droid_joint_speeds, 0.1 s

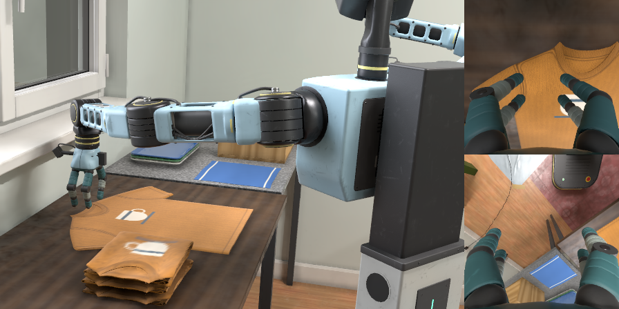R joints 12 114 12 121 -57 97 124, 339 -338 316, 0 0 -100, 0 100 0, 112, tips 19 -66 131, 19 66 131, -19 66 131, -19 -66 131. L joints 79 37 -82 42 -97 85 -45, 607 380 70, 0 0 -100, 65 -76 0, 51, tips 19 34 131, 19 -34 131, -19 -34 131, -19 34 131. Torso joints 657. Base. Camera -834 1040 602, 77 -59 -25, -60 -80 6

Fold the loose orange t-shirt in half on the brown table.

[0.00, 0.00, 0.00, 0.00, 0.00, 0.00, 0.00, 0.00, 0.000, 0.000, 0.000, 0.000, 0.000, 0.000, 0.000, 0.000, 0.000, 0.000, 0.000, 0.000, -0.03, -0.03, 0.00, -0.09, 0.00, -0.04, -0.06, 0.54, 0.000, 0.000, 0.000, 0.000, 0.000, 0.000, 0.000, 0.000, 0.000, 0.000, 0.000, 0.000, 0.000, 0.000, 0.000, 0.00]
